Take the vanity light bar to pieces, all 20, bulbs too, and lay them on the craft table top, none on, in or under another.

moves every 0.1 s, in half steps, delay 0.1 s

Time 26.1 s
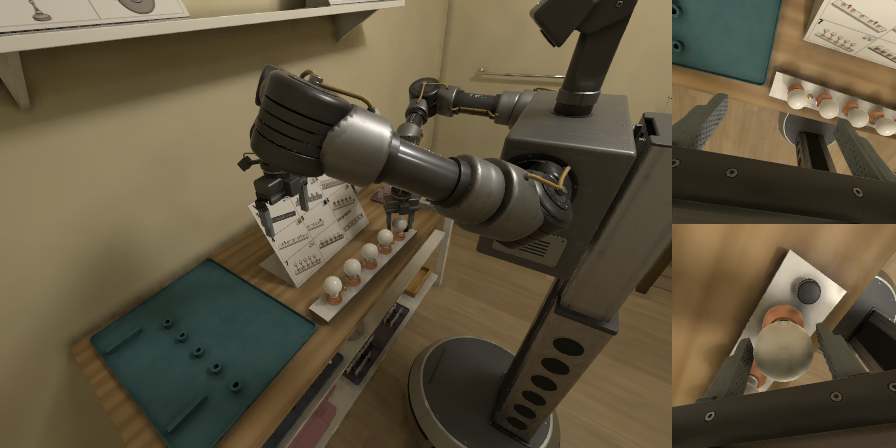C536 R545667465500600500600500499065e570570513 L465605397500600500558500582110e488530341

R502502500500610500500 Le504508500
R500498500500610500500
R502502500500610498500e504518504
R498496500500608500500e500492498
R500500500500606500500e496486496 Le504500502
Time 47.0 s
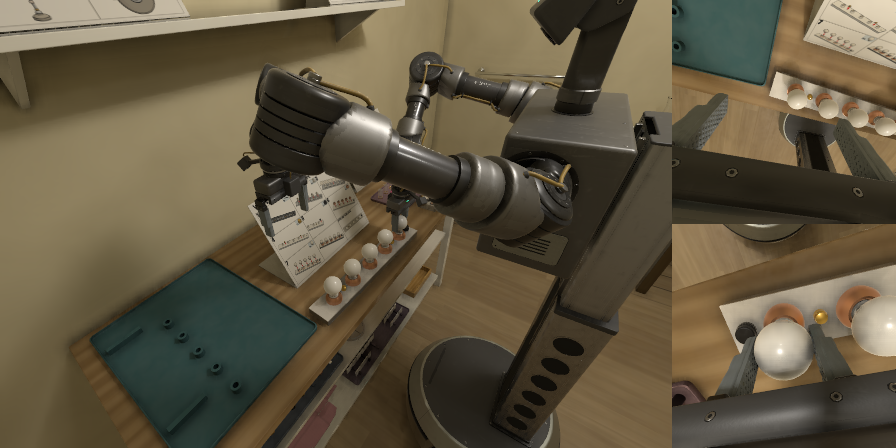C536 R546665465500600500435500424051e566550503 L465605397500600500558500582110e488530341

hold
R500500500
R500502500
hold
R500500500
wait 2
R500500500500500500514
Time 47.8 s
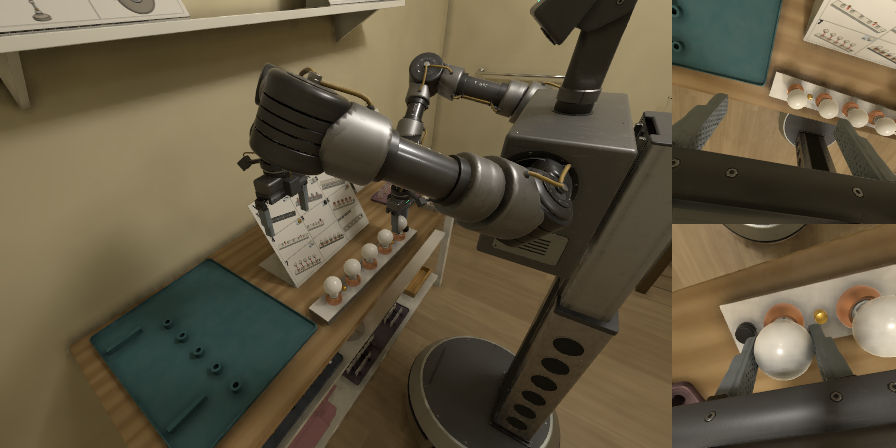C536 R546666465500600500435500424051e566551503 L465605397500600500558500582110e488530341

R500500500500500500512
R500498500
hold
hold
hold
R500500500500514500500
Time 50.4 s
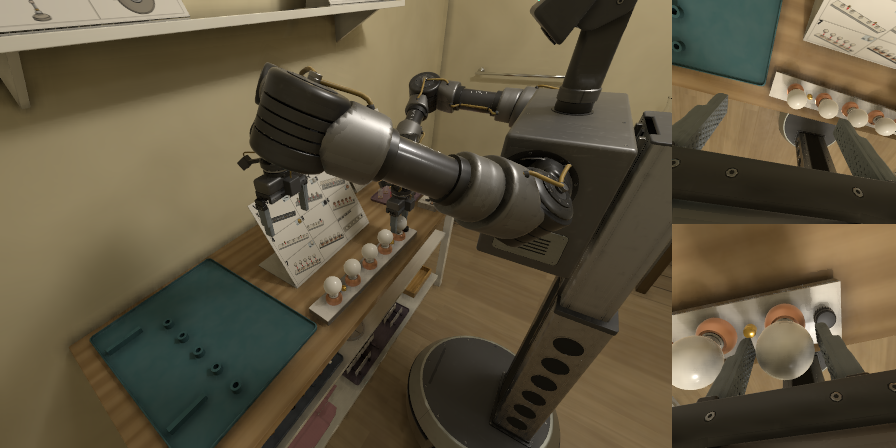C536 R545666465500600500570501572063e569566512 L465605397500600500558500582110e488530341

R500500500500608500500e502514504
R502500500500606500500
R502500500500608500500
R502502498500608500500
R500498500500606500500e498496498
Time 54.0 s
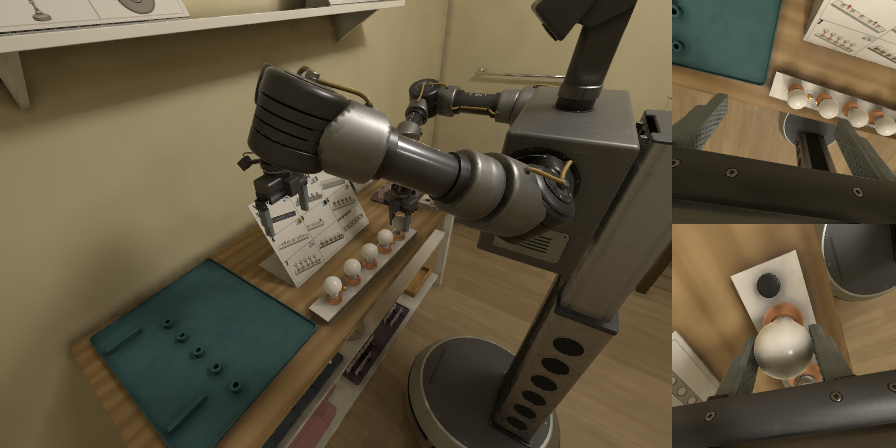C536 R545666465500600500574500432051e570570514 L465605397500600500558500582110e488529341

R500496502500406502500
R498496502500406500500
R500498502500410500500e495480492
R500498502502416502500
R500496500500434502500
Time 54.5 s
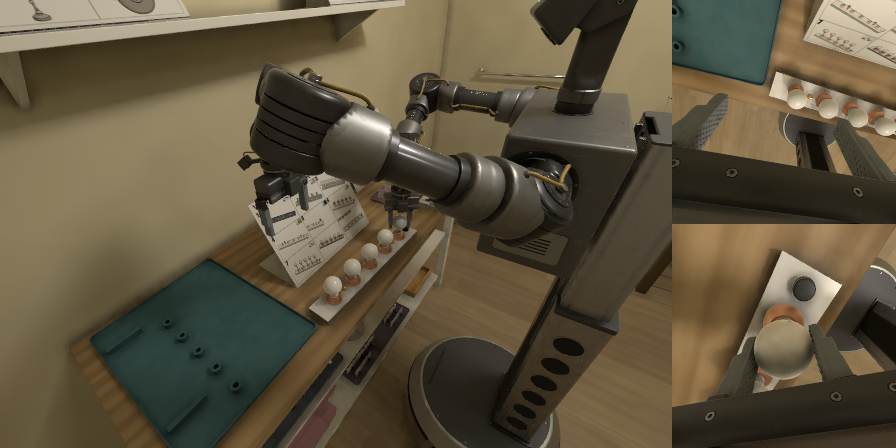C536 R546665466500600500600500507051e570566513 L465604397500600500558500582110e488530341

R500498500500456500500
R500496500500478500500
hold
hold
R500498498500486500500
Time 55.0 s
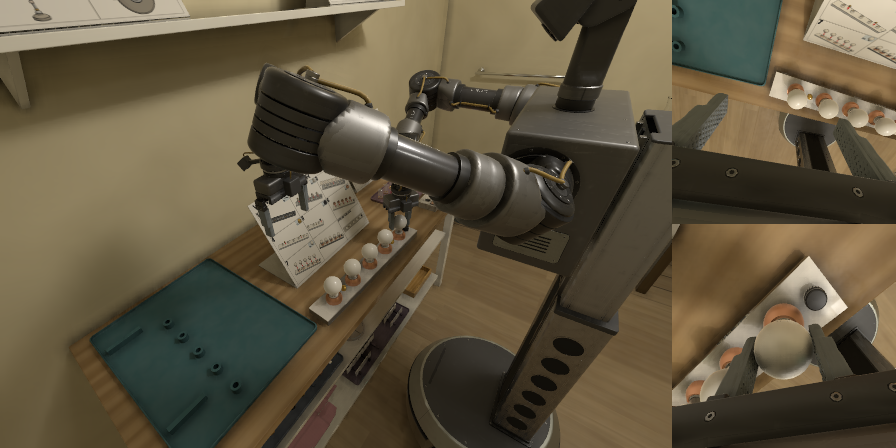C536 R545665466500600500594500533051e569564512 L465605397500600500558500582110e488529340

R500498498500470500500
R500498498500448500500
R500498498500428500500
R500498498500414500500
R500498500500408500500e498480494
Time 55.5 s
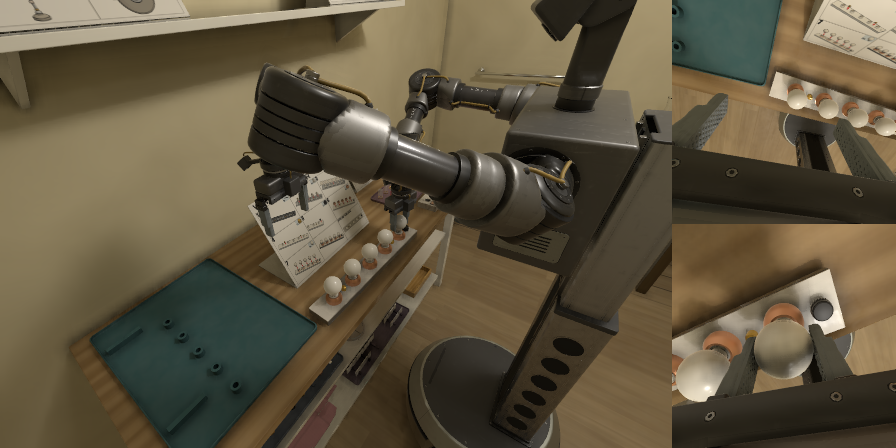C536 R545665465500600501573499569051e568563511 L465605397500600500558500582110e488529341

R500498500498404500500
R500498500498406500500
R500498498500406502500e497480490
R500498498500406502500
R500498498500410500500
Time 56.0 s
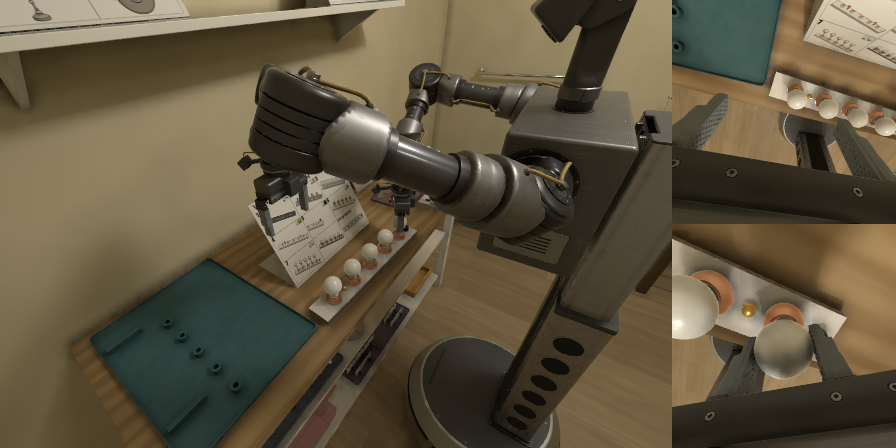C536 R545665465500600500499500600051e568559509 L465605397500600500558500582110e488530341

R500498500500416500500
R500500500500434500500
R500500500500456500500
R500498500500478500500
hold
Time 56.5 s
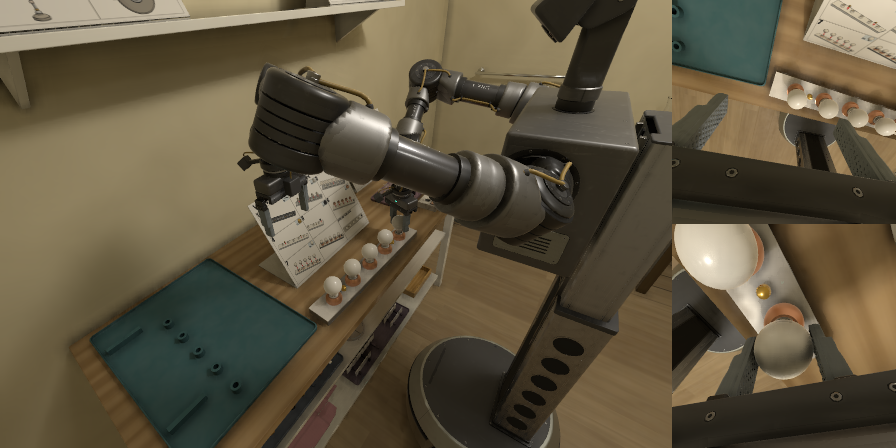C536 R545665465500600500444500583051e567556507 L465605397500600500558500582110e488530341

hold
R500498500500488500500
R500498502500470500500e498488496
R500496502500446500500
R500496500500428500500
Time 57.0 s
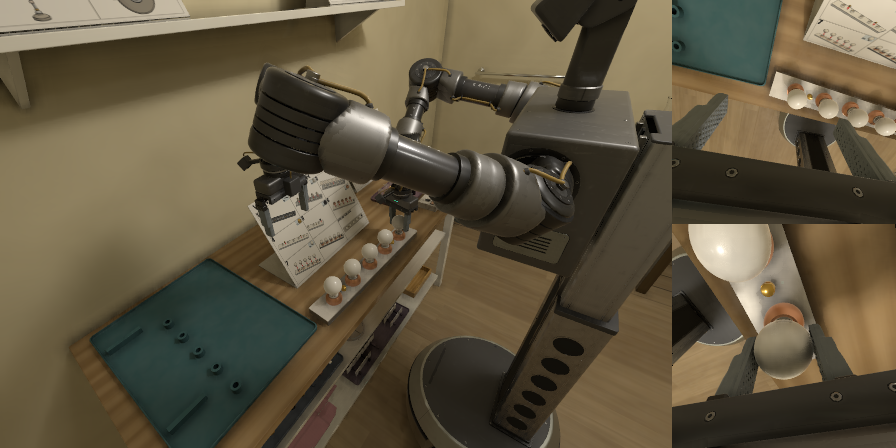C536 R545665465500600500432500574051e567555507 L465605397500600500558500582110e488529341

R500498500500414502500
R500498500500408502500
R500498500500406500500e500496496
R500498502502406500500
R500498500500406500500
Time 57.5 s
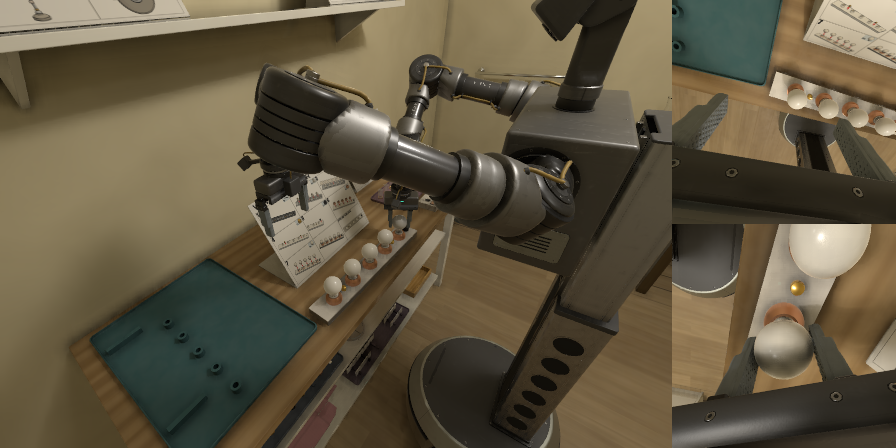C536 R545665465500600500400500506051e567552505 L465605397500600500558500582110e488529340

R500498500500404500500
R500498500500408500500
R500498498500416500500
R500498498500436500500
R502498498500456500500
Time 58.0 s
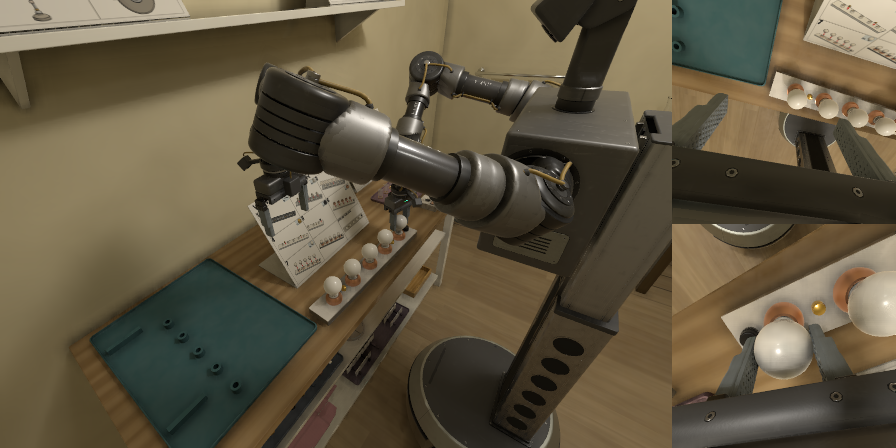C536 R545665465500600500425500434051e566550503 L465605397500600500558500582110e488529341

R502498498500476500500
hold
hold
R500498500
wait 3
R500500500
hold
R500502500
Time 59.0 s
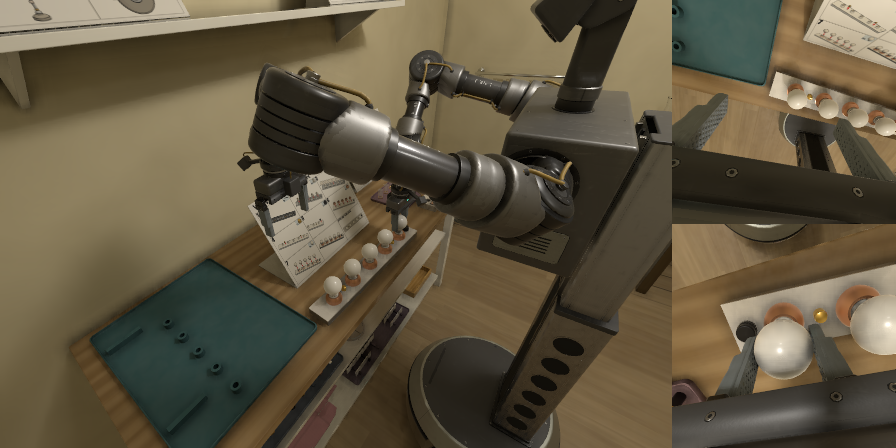C536 R545665465500600500435500424051e566549502 L465605397500600500558500582110e488530341

hold
hold
hold
R500500500500500502514
R500500500500500502512
hold
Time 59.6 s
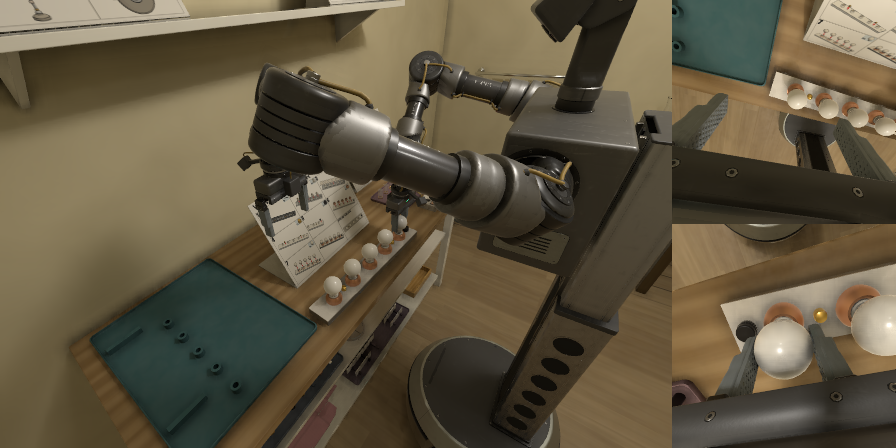C536 R545665465500600500435500424051e566550502 L465605397500600500558500582110e488530341

hold
hold
hold
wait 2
R500500500500514500500
R500500500500534500500
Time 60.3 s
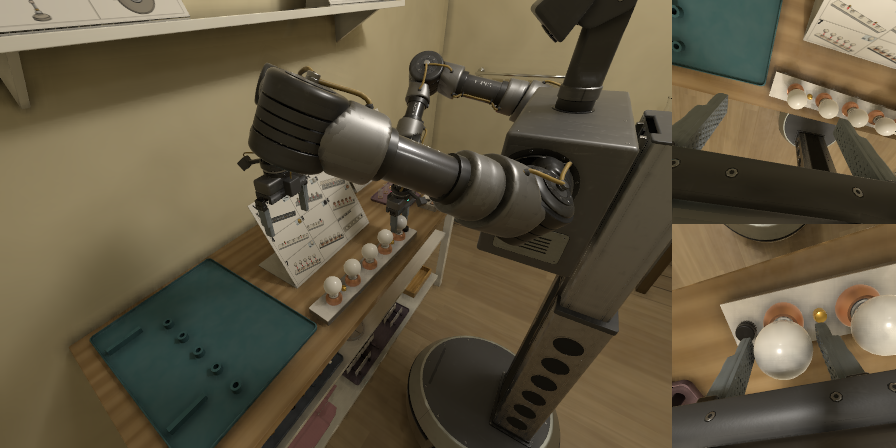C536 R545665465499600500435500424063e566550502 L465605397500600500558500582110e488530341

R500498500500560500500
R502498500500582500500
R502500500500600500500
R502500498498606500500e503516512
R500500498498608500500
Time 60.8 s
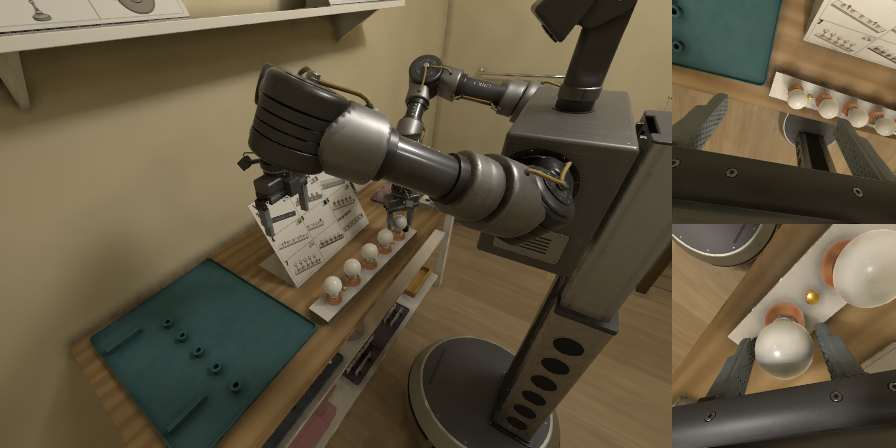C536 R546665465500600500402500479063e566553504 L465605397500600500558500582110e488530341

R500500500500608500500
R500502500500608500500
R500500500500606500500
R502500500500606500500e503516510
R500500502500608500500
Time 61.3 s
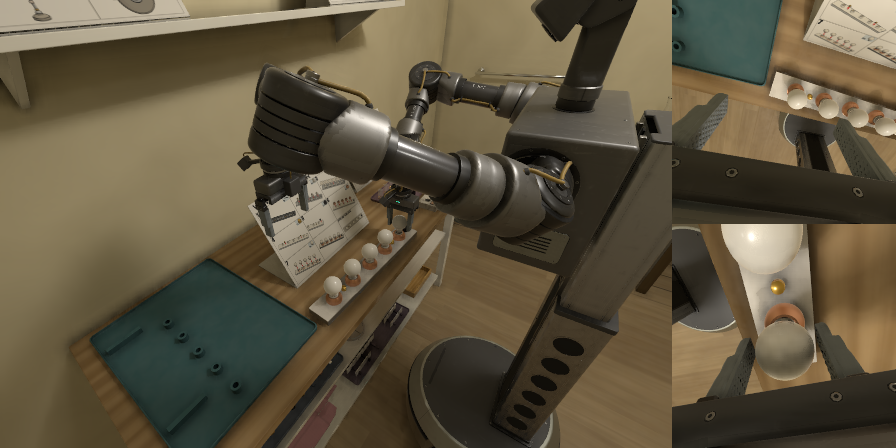C536 R545665465500600500426500567063e567557508 L465605397500600500558500582110e488529340

R500500500500608500500
R500500500500608500500
R500500500500606500500e502514506
R500500500500608500500
R500498502500608500500
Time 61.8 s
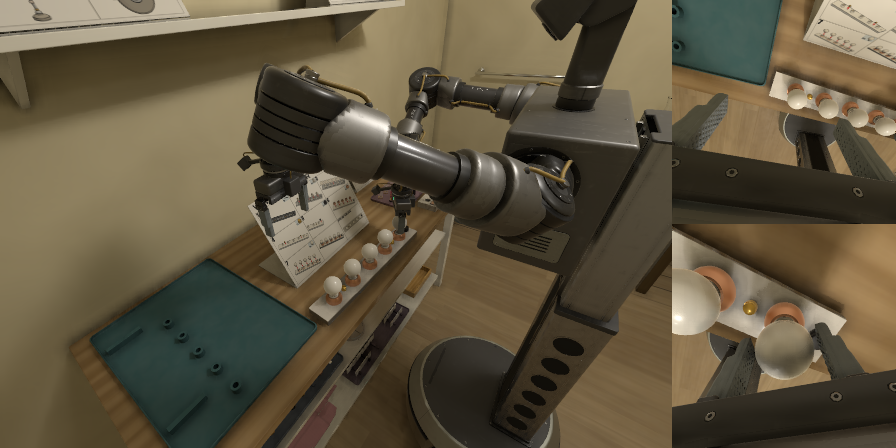C536 R545665465500600500511500599063e568562511 L465605397500600500558500582110e488529340

R500500500500608500500
R500500502500606500500e504516504
R500500500500606500500
R500500502500606500500
R500498500500608500500
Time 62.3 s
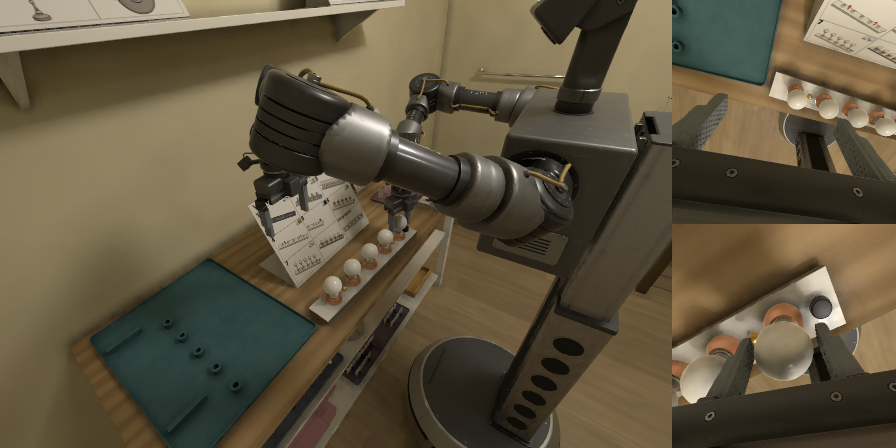C536 R545665465500600500587500549063e570566513 L465605397500600500558500582110e488530340

R502502502500610500500e502516504
R500500500500608500500
R500500500500608500500
R502502498500606500500e500504500
R500498500500608500500e498488496 Le504506500
